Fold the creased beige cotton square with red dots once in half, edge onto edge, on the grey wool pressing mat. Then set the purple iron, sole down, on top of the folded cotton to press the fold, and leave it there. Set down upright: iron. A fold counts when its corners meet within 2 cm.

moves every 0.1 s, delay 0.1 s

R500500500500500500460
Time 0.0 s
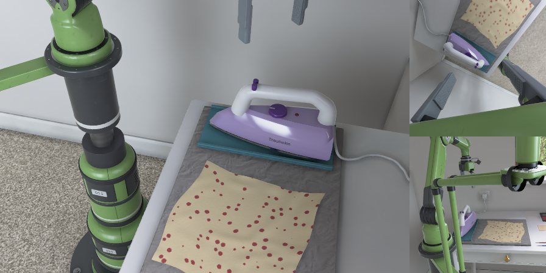C545 R533611428500600500414500449104

R496504494500500500460
R489510486500501500460
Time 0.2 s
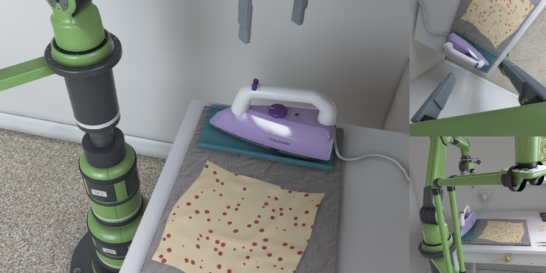C545 R532611427500600500414500449095

R482517476500502500460
R477523469500502500465
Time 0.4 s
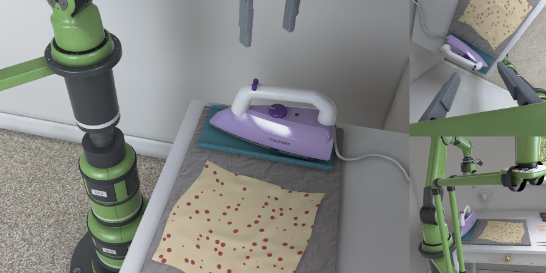C545 R530613424500600500413500450074

R474526465
R472527462500502500500
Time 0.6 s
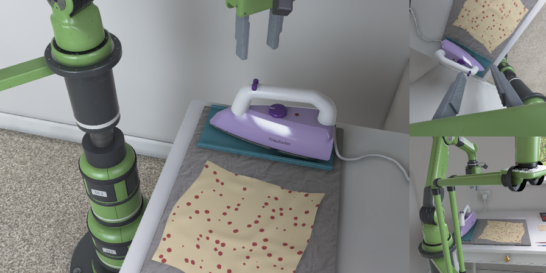C545 R524619417500600500413500451047

R472528462
R471529462500502500500
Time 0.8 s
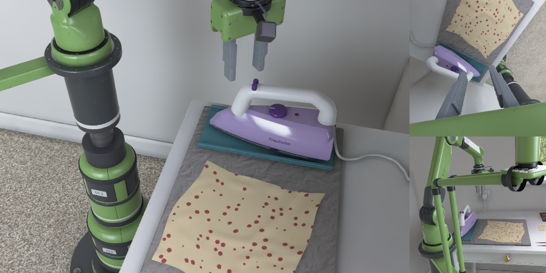C545 R519624409500600500412501453046

R471529462499503500500
R472529462499503501500
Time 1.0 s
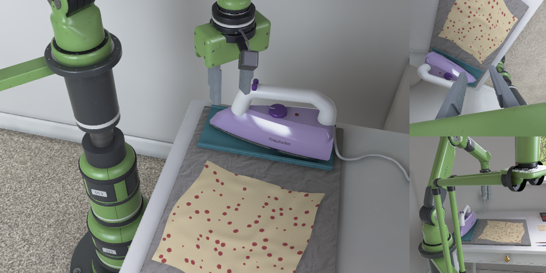C545 R512631401501600501411501454046

R474530464500503501500
R474533465
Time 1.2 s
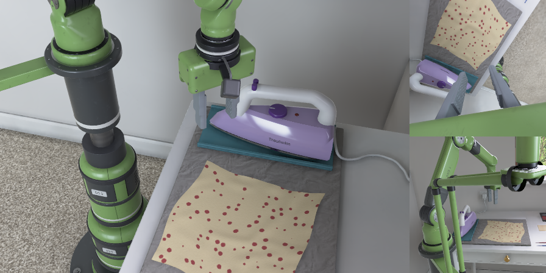C545 R506637393500600500410500456046

R475534466499502500500
R476536467
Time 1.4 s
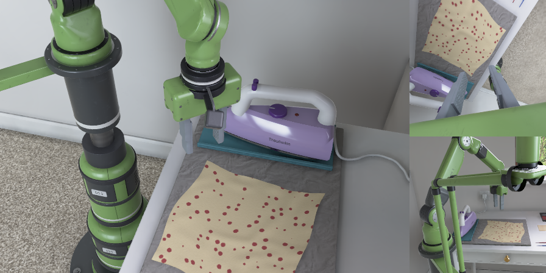C545 R501644386500600501410500457046

R477537469
R477540469500501500500
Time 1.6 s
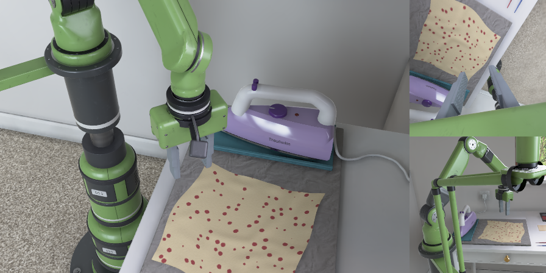C545 R495654377500600500409500458046

R479540472
R481541474
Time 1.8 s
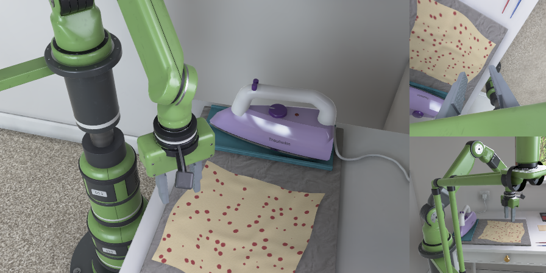C545 R490663371500600501409501459046

R485535480499501500500
R489529485
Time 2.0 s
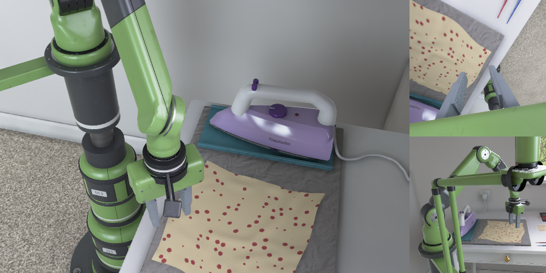C545 R487669368500600501409500459046

R494517491
R497507496
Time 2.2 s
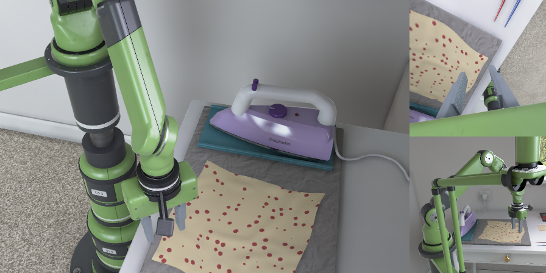C545 R485675365500600501408500460046

hold
R500500500
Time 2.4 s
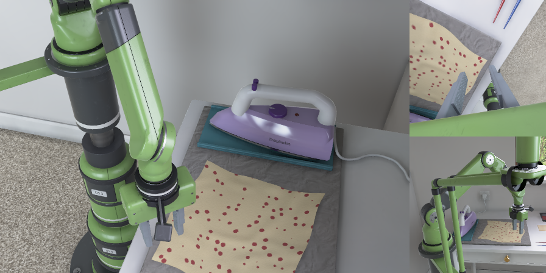C545 R485676364500600500408500460046

hold
R501505500
R501512501
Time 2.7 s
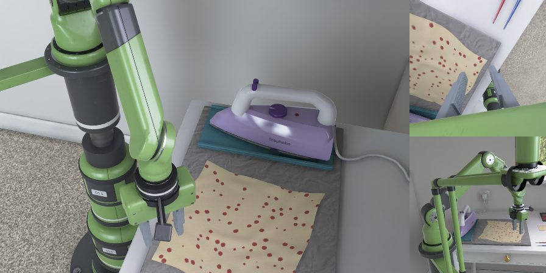C545 R485676364500600500408500460046

R502519502
R502524502
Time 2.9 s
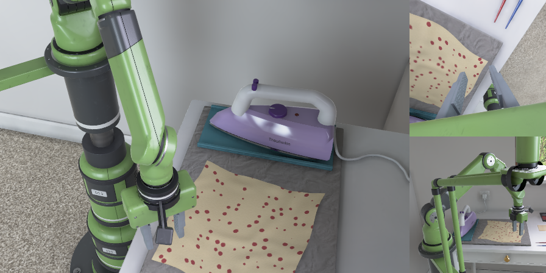C545 R485680365500600500409500460046

R502526501
R501524500
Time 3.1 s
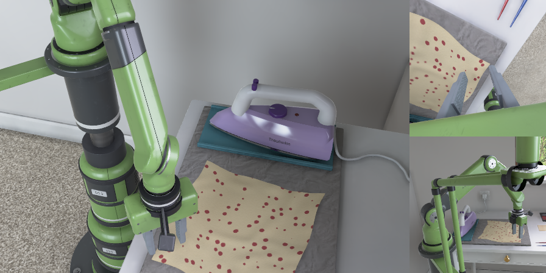C545 R486686365500600500408500460046

R500518500499500500500
R500512500
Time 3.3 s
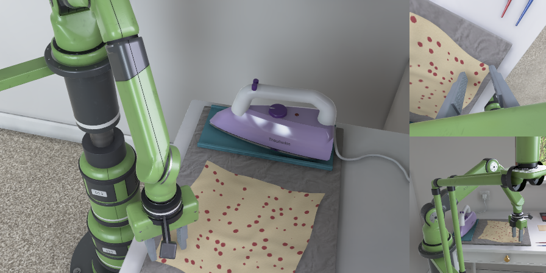C545 R486689365500600500408500460046

R500507500
hold
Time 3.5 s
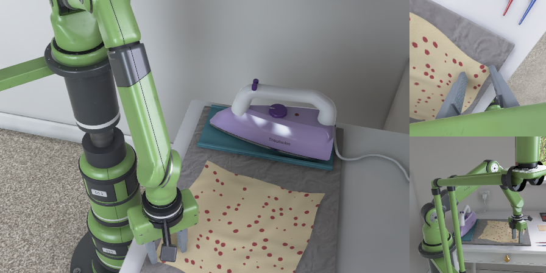C545 R486691365500600500408500460046

hold
R500503500500500500490
R500505500500500500490
R500505500500500500490
hold
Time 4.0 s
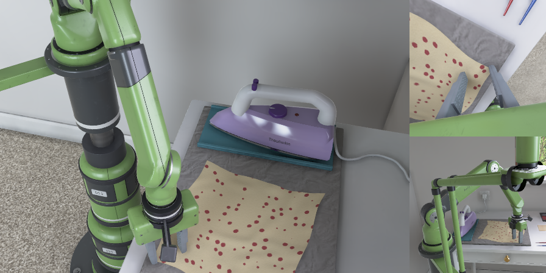C545 R486691365500600500408500460044

R500504500500500500490
R500503500500500501490
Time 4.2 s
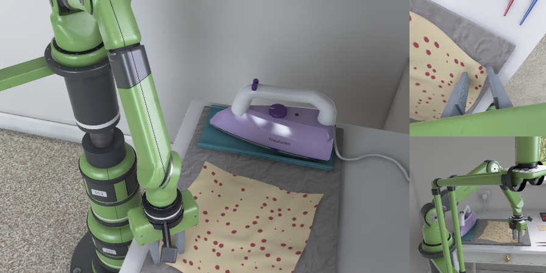C545 R486692365500600500408500460036

R500502500500500500490
R499501500500500500490
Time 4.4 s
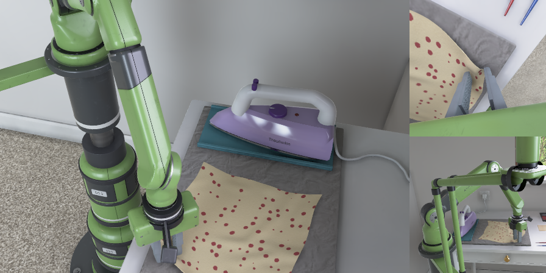C545 R486692365499600499408499460024

R499501500500500500490
R500500500500500500492
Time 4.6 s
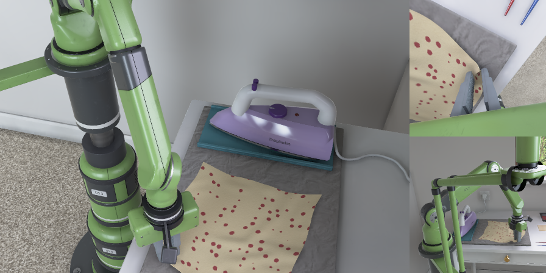C545 R486692365500600499408500460016

R500500500500500500495
hold
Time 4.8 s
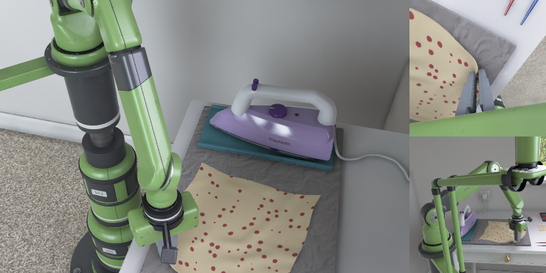C545 R486692365500600499408500460005

hold
hold
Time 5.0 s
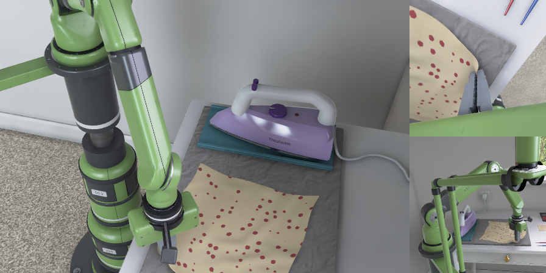C545 R486692365500600500408499460003

R504492503500496500500
R509484507500491500500
R513476512501486500500
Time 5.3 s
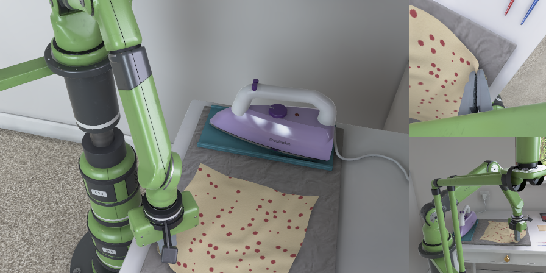C545 R487690366500600499410500456003

R515473516501483500500
R514474517500481500500
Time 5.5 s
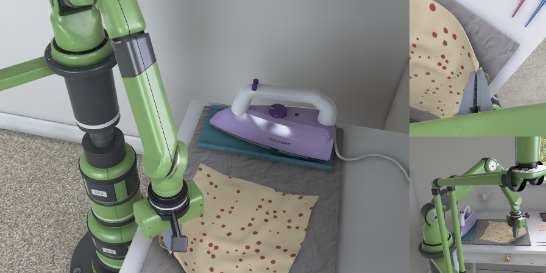C545 R490685369500600500416500446003

R512481516500481500500
R509486515501481500500
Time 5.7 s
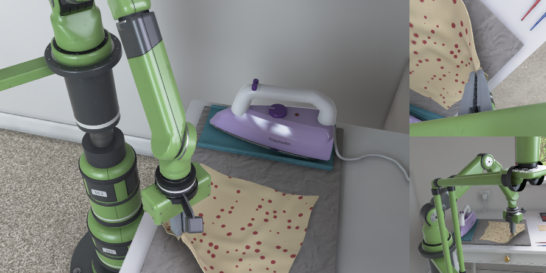C545 R493680372500600499424499435003

R508489515501481500500
R507491516500480500500
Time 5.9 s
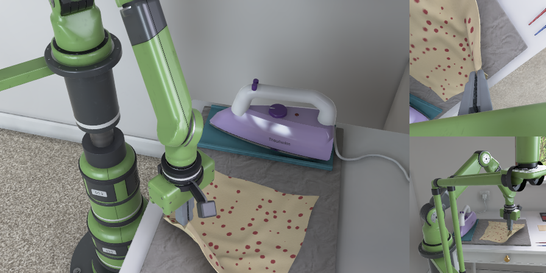C545 R494677375500600500434500425003

R507494517500480500500
R506496517501481500500
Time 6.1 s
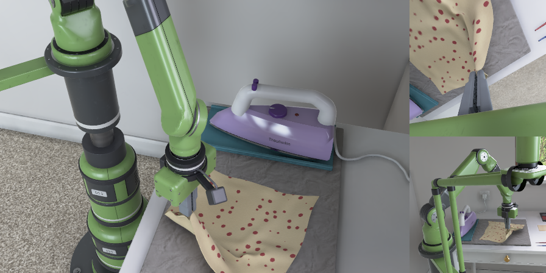C545 R496675379500600500446500416003

R506499517501481500500
R506501517501481500500
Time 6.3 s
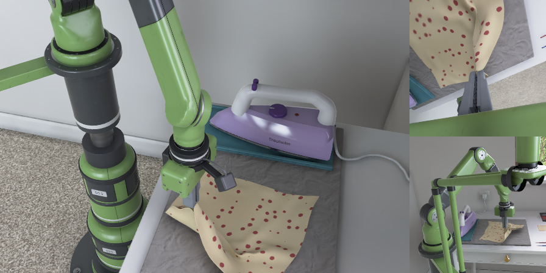C545 R497675382500600500458500409003

R507504518502481500500
R506507517502481500500
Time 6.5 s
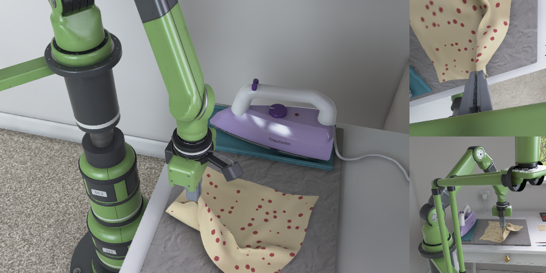C545 R498675385500600501468500405003

R505509516501481500500
R505511515501481500500
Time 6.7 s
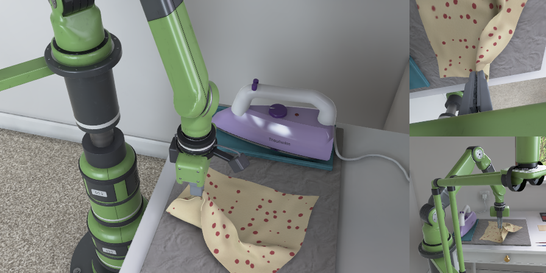C545 R500677390499600502485502401003

R505512515502481500500
R504514515502481500500
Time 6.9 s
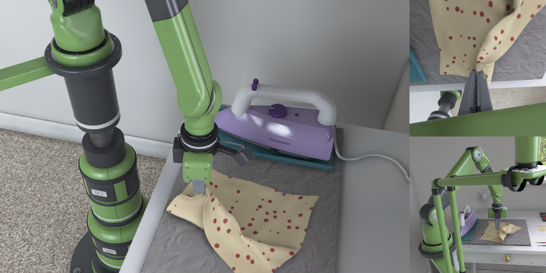C545 R501678392499600502496502400003

R504515515502481500500
R503516515502481500500
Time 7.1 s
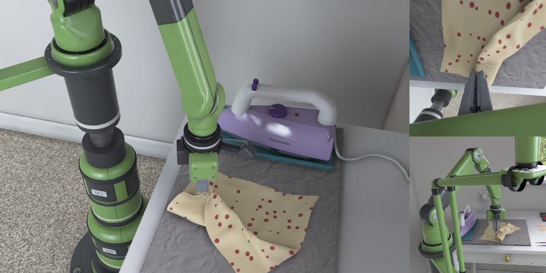C545 R502682396498600504513504401003

R502515515502482500500
R500513517502485500500
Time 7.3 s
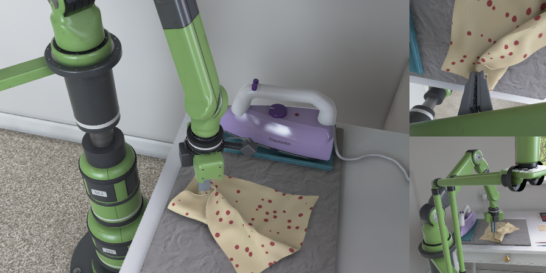C545 R502685399497600505527506404003

R500509517501489500500
R499505511501494500500
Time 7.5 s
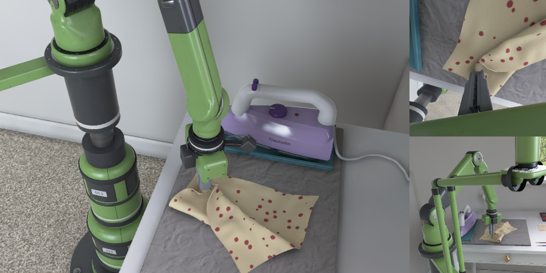C545 R502688403497600506537507407003

hold
hold
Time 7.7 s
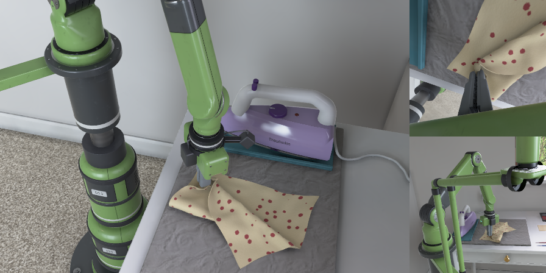C545 R502689404497600506540507409003

hold
hold
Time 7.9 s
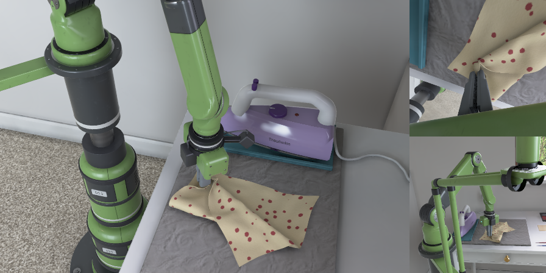C545 R502689405497600507540507409003

R501500500500500500540
R501500500500500500540
R500500500500500500540
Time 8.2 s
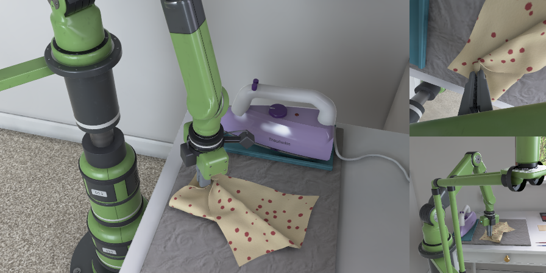C545 R502689405497600507540507409003

R500500500500500500540
R500500500500500500534
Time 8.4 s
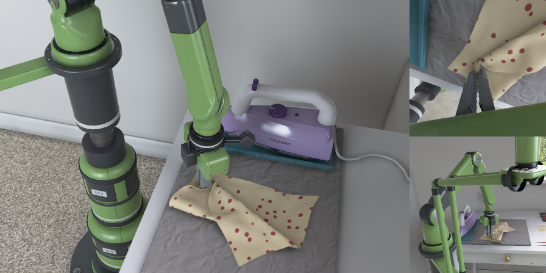C545 R502689405497600507540507409019

hold
hold
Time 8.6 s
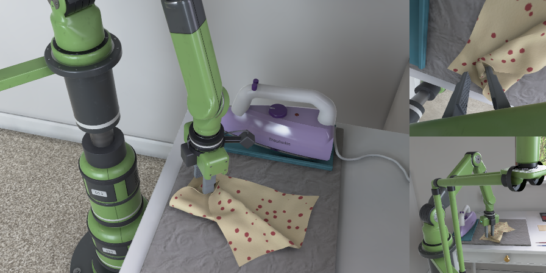C545 R502689405497600507540507409046

hold
R499500501
R498501506
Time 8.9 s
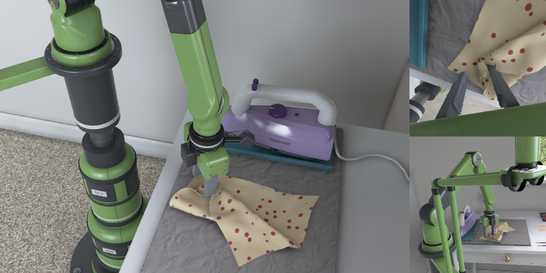C545 R502689405497600507540507409046

R497502512499500499500
R495501517
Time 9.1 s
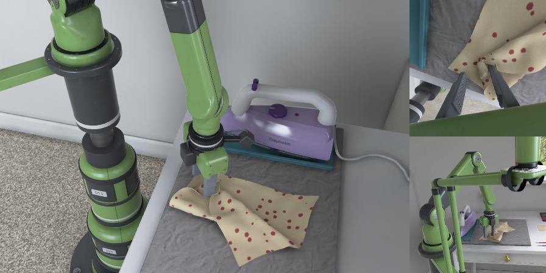C545 R502689406497600507540507409046

R494500521
R493498525
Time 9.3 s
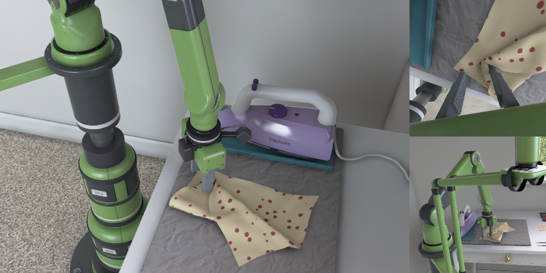C545 R501689410497600506540506408046

R492494526
R494482516
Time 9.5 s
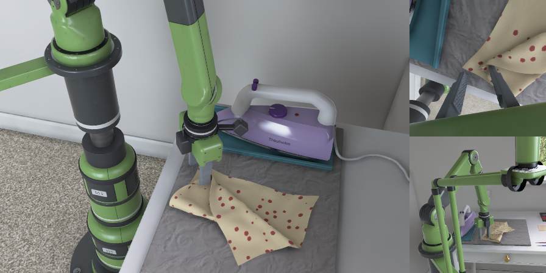C545 R499689416497600506540506408046

R497469503
R501465489501501500500
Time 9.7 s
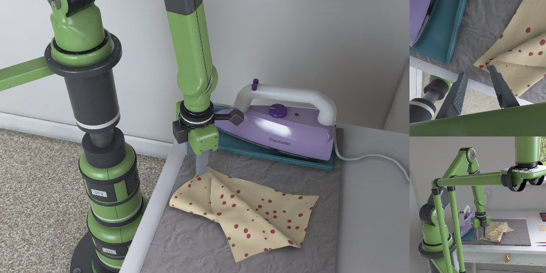C545 R498686418498600505540506408046

R505468480501504500500
R508478479500510500500
